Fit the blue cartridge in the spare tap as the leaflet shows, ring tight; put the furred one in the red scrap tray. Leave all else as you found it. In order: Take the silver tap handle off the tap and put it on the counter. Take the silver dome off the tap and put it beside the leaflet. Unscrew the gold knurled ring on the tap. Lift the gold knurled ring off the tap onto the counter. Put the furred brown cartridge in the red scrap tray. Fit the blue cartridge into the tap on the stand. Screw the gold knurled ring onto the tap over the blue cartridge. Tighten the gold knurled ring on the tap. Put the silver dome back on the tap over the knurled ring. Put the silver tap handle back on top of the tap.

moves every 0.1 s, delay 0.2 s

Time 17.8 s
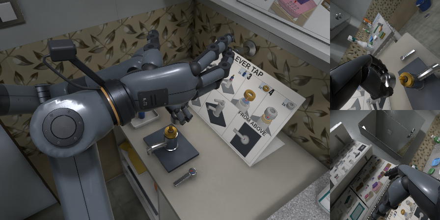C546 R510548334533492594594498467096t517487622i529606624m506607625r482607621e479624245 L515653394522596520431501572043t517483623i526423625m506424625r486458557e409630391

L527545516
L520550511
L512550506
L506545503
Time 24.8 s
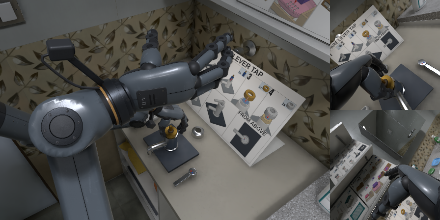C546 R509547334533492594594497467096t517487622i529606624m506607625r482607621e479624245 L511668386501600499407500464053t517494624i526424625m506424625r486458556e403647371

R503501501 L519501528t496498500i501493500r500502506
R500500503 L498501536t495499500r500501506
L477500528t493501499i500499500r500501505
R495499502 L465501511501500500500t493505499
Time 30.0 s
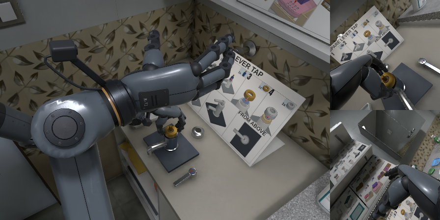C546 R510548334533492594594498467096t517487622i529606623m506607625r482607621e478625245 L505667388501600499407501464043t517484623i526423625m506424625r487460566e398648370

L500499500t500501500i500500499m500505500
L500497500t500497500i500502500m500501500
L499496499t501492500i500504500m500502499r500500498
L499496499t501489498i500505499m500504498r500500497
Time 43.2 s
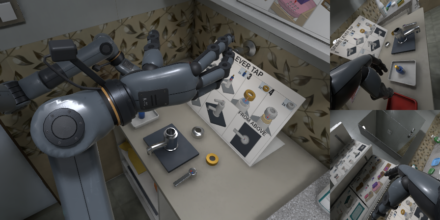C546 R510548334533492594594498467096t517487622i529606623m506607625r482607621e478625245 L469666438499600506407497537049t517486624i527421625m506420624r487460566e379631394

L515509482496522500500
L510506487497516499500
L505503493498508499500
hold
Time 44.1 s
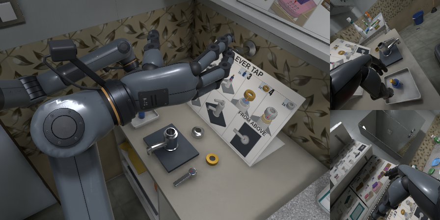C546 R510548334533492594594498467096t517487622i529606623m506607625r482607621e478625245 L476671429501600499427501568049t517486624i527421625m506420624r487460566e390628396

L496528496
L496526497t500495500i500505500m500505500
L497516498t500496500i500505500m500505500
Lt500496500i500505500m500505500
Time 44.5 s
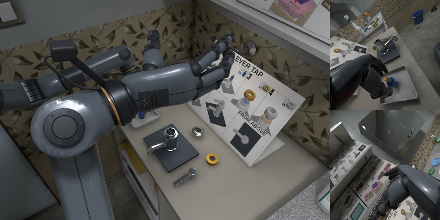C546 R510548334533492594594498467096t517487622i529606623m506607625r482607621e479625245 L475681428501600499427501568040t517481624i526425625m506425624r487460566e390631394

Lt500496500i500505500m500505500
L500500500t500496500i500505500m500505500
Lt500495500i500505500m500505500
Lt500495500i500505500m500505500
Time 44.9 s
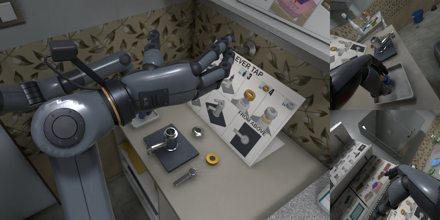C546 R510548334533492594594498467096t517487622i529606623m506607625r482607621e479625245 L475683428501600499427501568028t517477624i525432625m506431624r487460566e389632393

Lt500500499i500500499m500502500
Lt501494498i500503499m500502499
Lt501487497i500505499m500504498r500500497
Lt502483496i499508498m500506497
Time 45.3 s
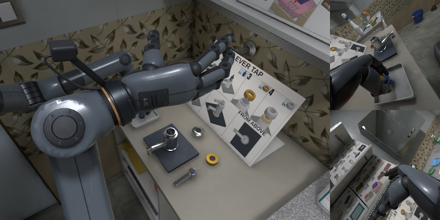C546 R510548334533492594594498467096t517487622i529606623m506607625r482607621e478625245 L475683428501600499427501568024t517475623i525434624m506434625r487460566e389632393

L500497500t501484496r500500497
L500487500i499509497m500507497r500500497
L500475499500498500500i499509498m500507498r500500497
L503467495501487498500r500500497
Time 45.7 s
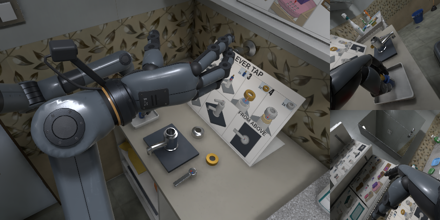C546 R510548334533492594594498467096t517487622i529606623m506607625r482607621e478625245 L475681428501600499427501568022t516473623i525435624m506435624r487460563e389631394

L507464489503476497500
L512467482502470496500r500499497e478514484
L517471476501468495500e486518480
L520477473500468495500e493518479
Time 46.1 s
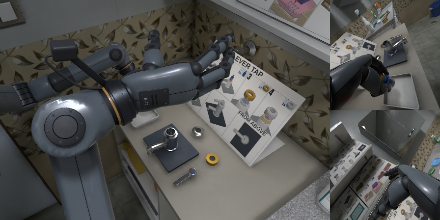C546 R510548334533492594594498467096t517487622i529606623m506607625r482607621e479625245 L478666424505600503409503542022t516473623i525435625m506435624r487460559e381634390

L522481471499468496500r500499499e502518479
L524484469497468497500
L525486468496468498500
L525488468496468499500
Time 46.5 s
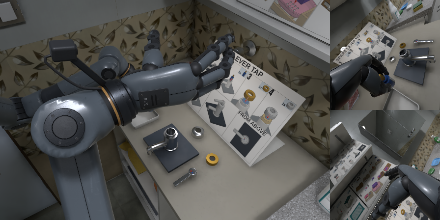C546 R510548334533492594594498467096t517487622i529606623m506607625r482607621e479625245 L488657411508600505401508494022t516473623i525435625m506435624r487458557e381642381

L525491468496468501500
L526494468496468503500
L526497469496469504500
L521504475497475504500
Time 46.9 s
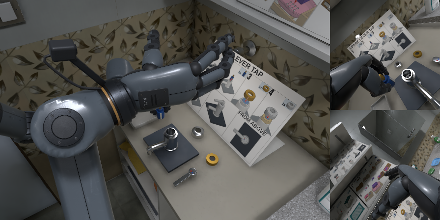C546 R510548334533492594594498467096t517487622i529606623m506607625r482607621e479625245 L499653397505600502415505447022t516473623i525435625m506435624r487458557e396648372

L513509483498482503500
L506506492499491502500
L501502498
L499500500500500500500
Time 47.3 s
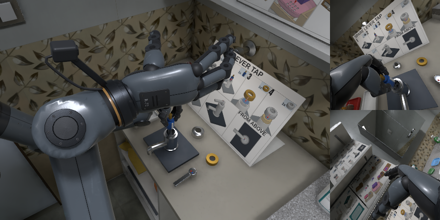C546 R510548334533492594594498467096t517487622i529606623m506607625r482607621e479625245 L505655388501600499433500425022t516473623i525435625m506435624r487458557e408648366

hold
L500500500t503485496m500507497r500499499
hold
L500500500
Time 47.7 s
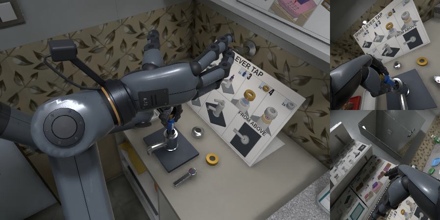C546 R510548334533492594594498467096t517487622i529606623m506607625r482607621e479625245 L505655389501600499433500425022t516473623i525435625m506435624r486458557e408648366

hold
hold
L501502499
L502504499
L503504499
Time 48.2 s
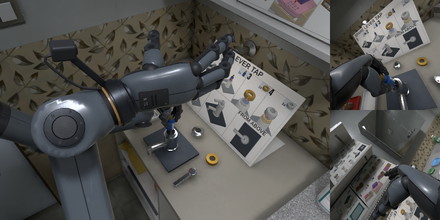C546 R510548334533492594594498467096t517487622i529606623m506607625r482607621e479625245 L505656389501600499433500425022t517473623i525435625m506435624r486457556e408648366

L503504499
L502505499
L501505499
L500505500
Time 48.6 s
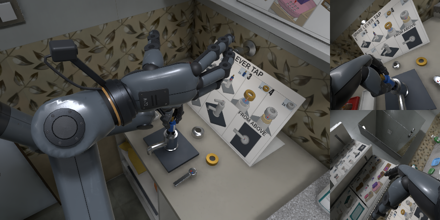C546 R510548334533492594594498467096t517487622i529606623m506607625r482607621e479625245 L506658388501600499433500426022t517473623i525435625m506435624r486457556e408648365

L500505500
L500505500
L500505500
L500506500
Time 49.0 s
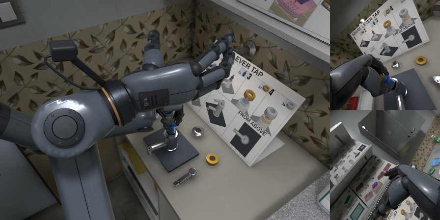C546 R510548334533492594594498467096t517487622i529606623m506607625r482607621e479625245 L506660388501600499433500425022t517473623i525435625m506435624r486457556e407649365

L500508500
L501500500500500500500
L500500500
hold
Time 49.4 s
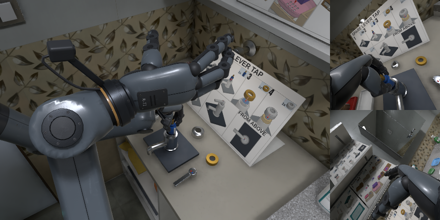C546 R510548334533492594594498467096t517487622i529606623m506607625r482607621e478625245 L506661388502600500433501425022t517474623i525435625m506435624r486457556e407649365

hold
hold
Lt501484496m500506498
L500501500500500501500
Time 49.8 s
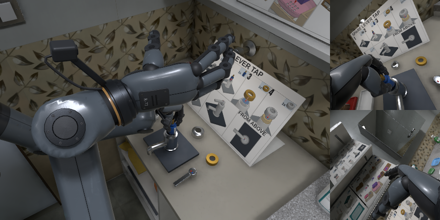C546 R510548334533492594594498467096t517487622i529606623m506607625r482607621e479625245 L506660388502600500433501425022t517474623i525435625m506435624r486457556e407649365

hold
hold
hold
L500500500
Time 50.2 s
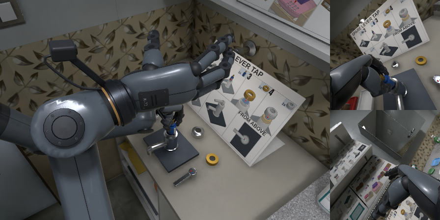C546 R510548334533492594594498467096t517487622i529606623m506607625r482607621e479625245 L506660388501600500433501425022t517474623i525435625m506435624r486457556e407649365

hold
L501499500
L500498499
L499499499
L499500500
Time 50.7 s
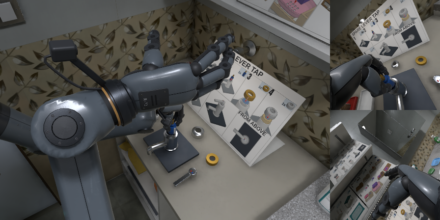C546 R510548334533492594594498467096t517487622i529606623m506607625r482607621e479625245 L507660388501600500433500425022t517474623i525435625m506435624r486457556e408649365

L499501500
hold
L500502500
hold
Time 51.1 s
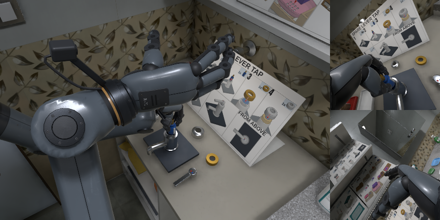C546 R510548334533492594594498467096t517487622i529606623m506607625r482607621e479625245 L506660388501600500433500425022t517474623i525435625m506435624r486457556e407649365

hold
L501502500
L500501501
L500500502
hold
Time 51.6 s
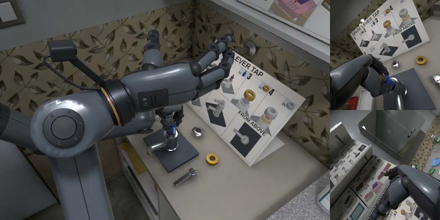C546 R510548334533492594594498467096t517487622i529606623m506607625r482607621e479625245 L506660388501600500433501425022t517474623i525435625m506435624r486457556e407649365

L501499501
L501499501
L501499501
L502497499
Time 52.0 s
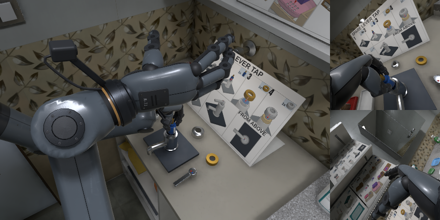C546 R510548334533492594594498467096t517487622i529606623m506607625r482607621e479625245 L506660388501600500433500425022t517474623i525435625m506435624r486457556e408649365

L502498499
L501500499
L500502500
hold
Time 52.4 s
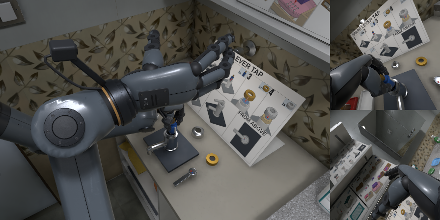C546 R510548334533492594594498467096t517487622i529606623m506607625r482607621e479625245 L507660388501600500433500425022t517474623i525435625m506435624r486457556e408649365

L499501500
L500502499
L500502499
L499502500
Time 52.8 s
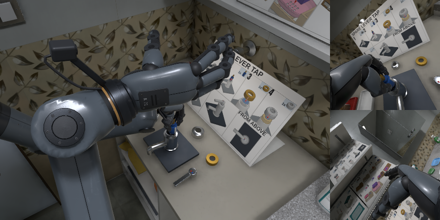C546 R510548334533492594594498467096t517487622i529606623m506607625r482607621e479625245 L507660388501600500433500425022t517474623i525435625m506435624r486457556e408649365

L499502499
L499501498
L499500498
hold
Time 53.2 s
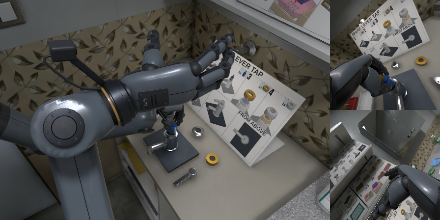C546 R510548334533492594594498467096t517487622i529606623m506607625r482607621e479625245 L507660388501600500433501425022t517474623i525435625m506435624r486457556e408649365

L499499498
hold
L500500500
L500501501
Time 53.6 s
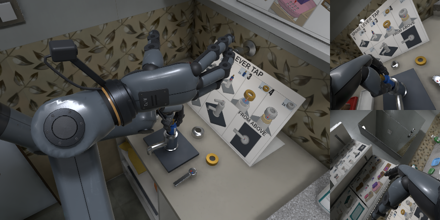C546 R510548334533492594594498467096t517487622i529606623m506607625r482607621e479625245 L507660387501600500433500425022t517474623i525435625m506435624r486457556e408649364

L500502501
hold
hold
L500501501
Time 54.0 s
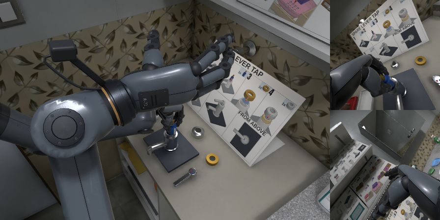C546 R510548334533492594594498467096t517487622i529606623m506607625r482607621e479625245 L507660387501600500433501425022t517474623i525435625m506435624r486457556e407649364

L499500501
L498500500
L499499500
L499498501
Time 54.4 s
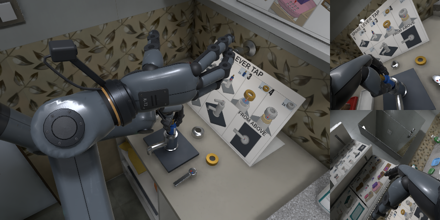C546 R510548334533492594594498467096t517487622i529606623m506607625r482607621e479625245 L506660388501600500433500425022t517474623i525435625m506435624r486457556e407649364

L499499501
L499501500
hold
L500501499
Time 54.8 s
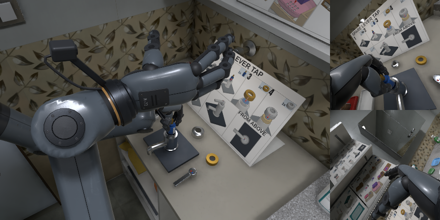C546 R510548334533492594594498467096t517487622i529606623m506607625r482607621e479625245 L506660388501600500433500425022t517474623i525435625m506435624r486457556e407649365

L500502499
L500502500
L500502501
L500502501
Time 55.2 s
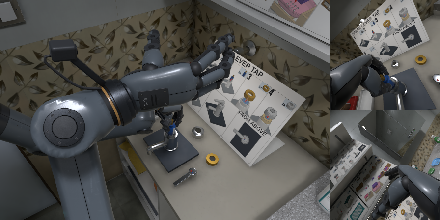C546 R510548334533492594594498467096t517487622i529606623m506607625r482607621e479625245 L506661388501600500433500425022t516474623i525435625m506435624r486457556e407649364

L500503500
L501502500499500501500
L500501500
L500501500
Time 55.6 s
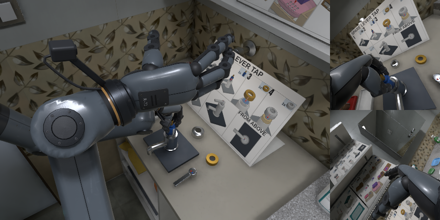C546 R510548334533492594594498467096t517487622i529606623m506607625r482607621e479625245 L506662388500600499433499425022t516474623i525435625m506435624r486457556e407649364

L500501500500500501500
L500501500
L500502500
L500502500499500500500
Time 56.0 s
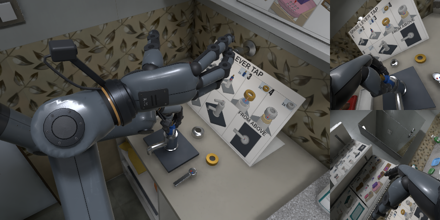C546 R510548334533492594594498467096t517487622i529606623m506607625r482607621e479625245 L506662388499600499433498425022t516474623i525435625m506435624r486457556e407649364

L500501500
L500501500500500501500
L500501500
L500501500
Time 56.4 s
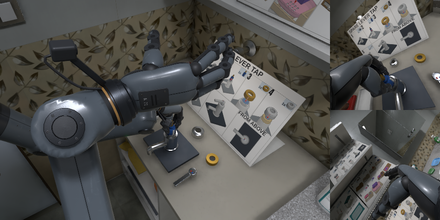C546 R510548334533492594594498467096t517487622i529606623m506607625r482607621e479625245 L506663388498600498433497425022t516474623i525435625m506435624r486457556e407649364

L500502500t502485496i499509497m500506498
hold
L500502500499500501500
hold
